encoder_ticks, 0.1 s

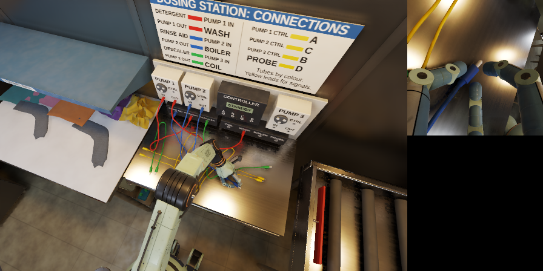R joints 1 43 87 133 -68 16, 493 -177 927, -23 -67 -71, -93 -6 36, 25, tips 0 -21 147, 18 10 146, -18 11 146. Torso joints 280. Base. Camera 199 -141 1909, 44 20 -88, 38 -93 -2
2057,2537,3039,3564,1276,2229,25,0,-21,147,18,10,146,-18,11,146,280,0,0,2048

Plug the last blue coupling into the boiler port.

2059,2543,3038,3566,1283,2238,25,0,-21,147,17,10,146,-18,11,146,280,0,0,2048
